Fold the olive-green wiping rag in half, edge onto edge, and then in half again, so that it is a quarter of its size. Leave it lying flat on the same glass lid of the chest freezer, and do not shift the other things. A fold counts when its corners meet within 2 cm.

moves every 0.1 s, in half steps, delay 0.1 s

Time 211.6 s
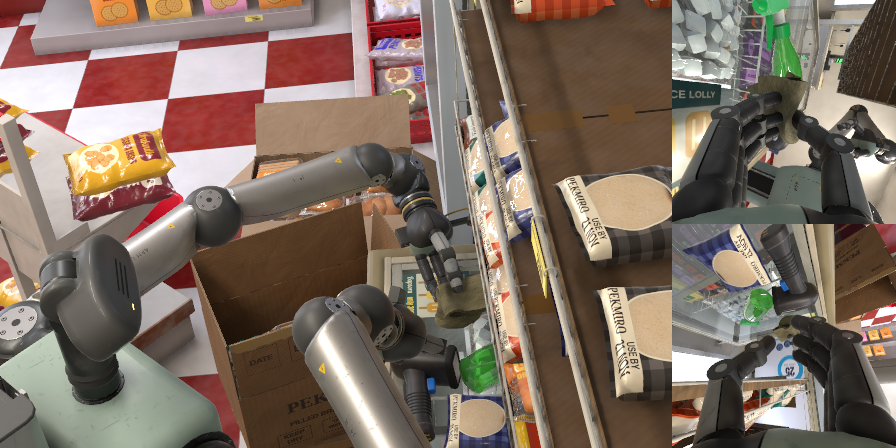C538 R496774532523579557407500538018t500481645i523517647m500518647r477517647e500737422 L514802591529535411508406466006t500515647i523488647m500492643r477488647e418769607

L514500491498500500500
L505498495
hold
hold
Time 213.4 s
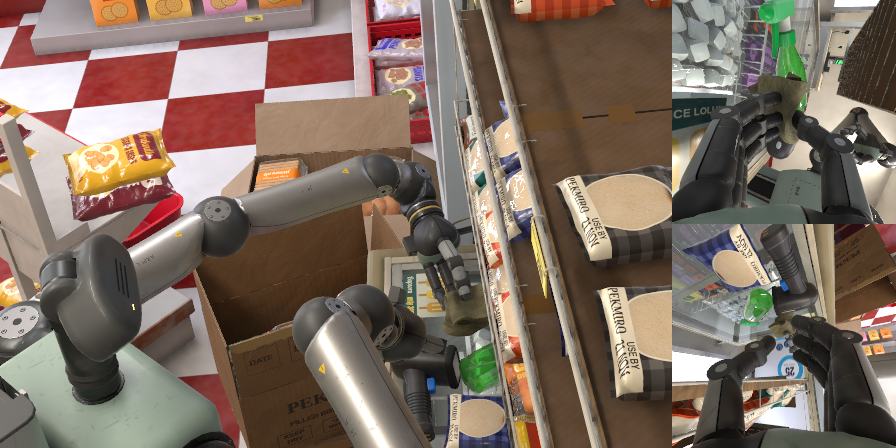C538 R496774532523579557407500538018t500481645i523517647m500518647r477517647e500737422 L517805590530534411509406467006t500515647i523488647m500492643r477488647e421772604

L483504504502500500500
L483504504
L483502504
L485502505
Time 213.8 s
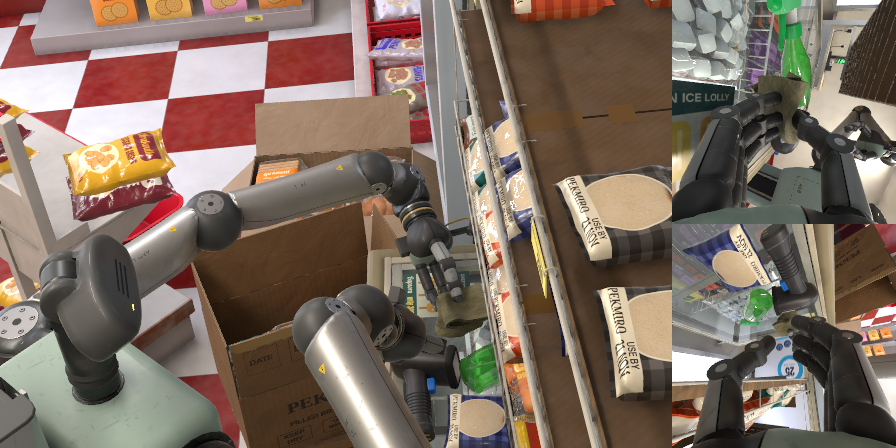C538 R496774532523579557407500538018t500481645i523517647m500518647r477517647e500737422 L514807591530535411509406466006t500515647i523488647m500492643r477488647e418771608

L487502501502500500500
L490500500
hold
hold
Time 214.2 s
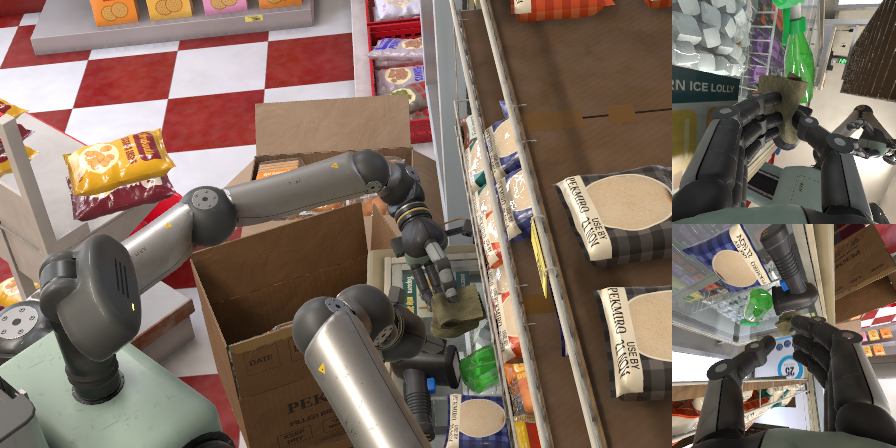C538 R496774532523579557407500538018t500481645i523517647m500518647r477517647e500737422 L512807591530536412509407465006t500515647i523488647m500492643r477488647e416771610

hold
hold
Li500508497
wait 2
Li500507497
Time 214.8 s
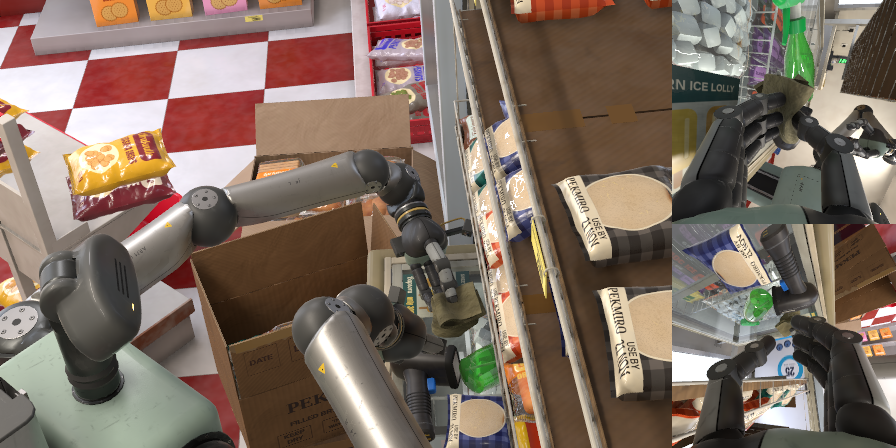C538 R496774532523579557407500538018t500481645i523517647m500518647r477517647e500737422 L512807591530536412509407465006t500515647i523494645m500492643r477488647e416771610

Li500507497
Li500507497
Li500505497
hold
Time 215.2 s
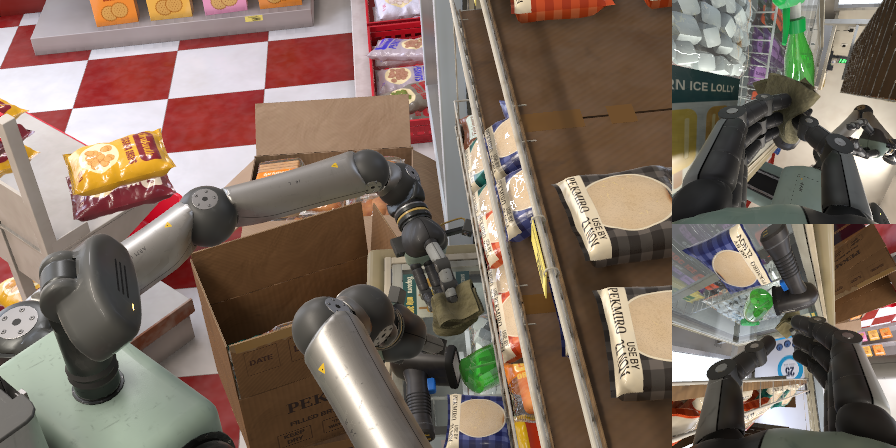C538 R496774532523579557407500538018t500481645i523517647m500518647r477517647e500737422 L512807591530536412509407465006t500516647i523499642m500492643r477488647e416771610

hold
Li500503498
L496500501i500503498
L493500503
L489500506i500503498
L486498507
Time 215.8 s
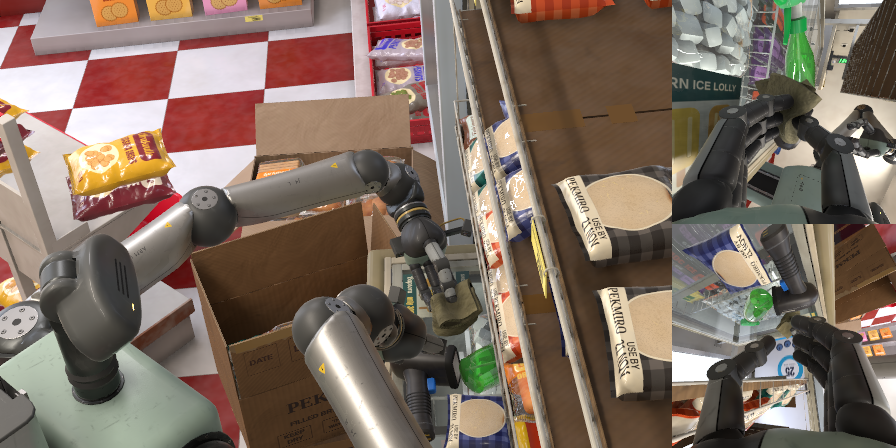C538 R496774532523579557407500538018t500481645i523517647m500518647r477517647e500737422 L511808592530536412509407465006t500516647i523501641m500492643r477488647e415771610

L486498507i500503498
L486498507
L489500506i500503498
L489500506
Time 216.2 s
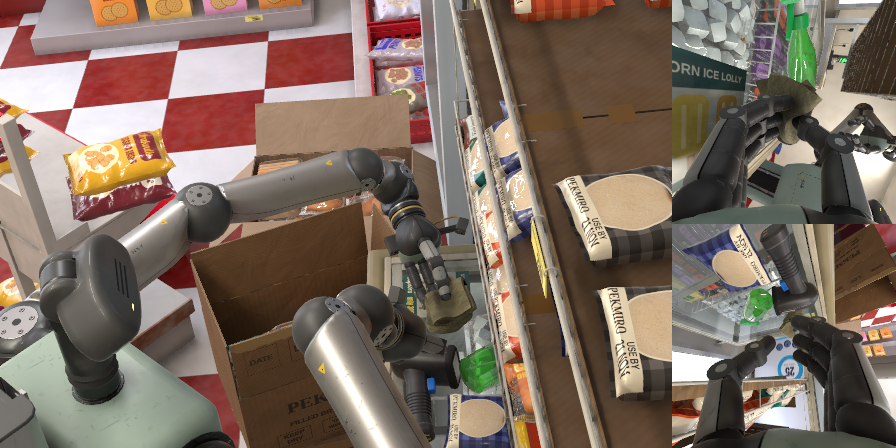C538 R496774532523579557407500538018t500481645i523517647m500518647r477517647e500737422 L509808594530536412509407465006t500516647i523501640m500492643r477488647e413770612

Li500503498
L493498503
Li500503498
L496498499
Li500503498
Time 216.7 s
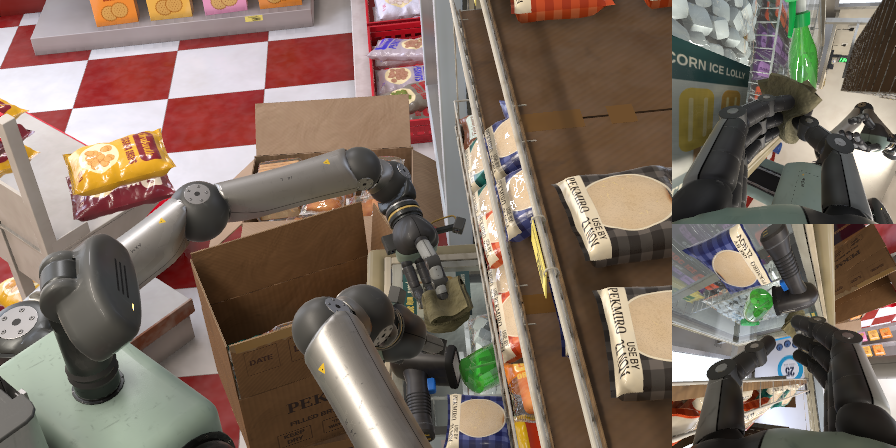C538 R496774532523579557407500538018t500481645i523517647m500518647r477517647e500737422 L508808594530536412509407465006t500516647i523502640m500492643r477488647e412770613

hold
L498494500i500503498
L500486498
L506480493i500503498
L515478489
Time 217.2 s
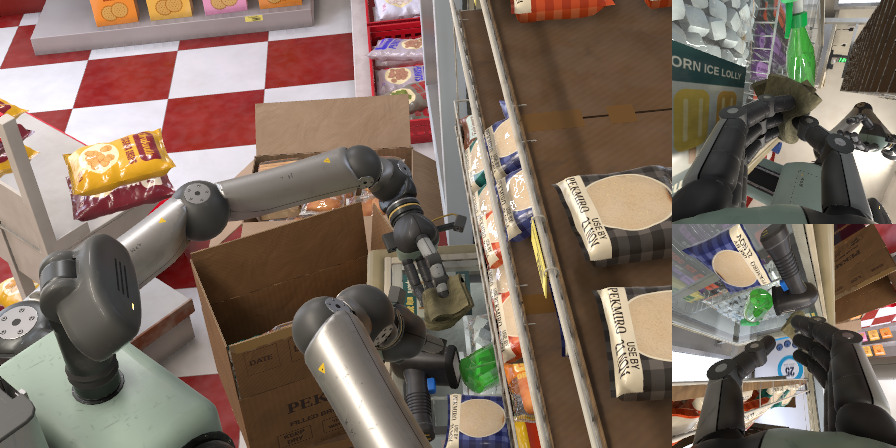C538 R496774532523579557407500538018t500481645i523517647m500518647r477517647e500737422 L509806594530536412509407465006t500516647i523502639m500492643r477488647e412770613

L521482486i500503498
L524486485
L521488486i500503498e530506464
L517490487e530508468
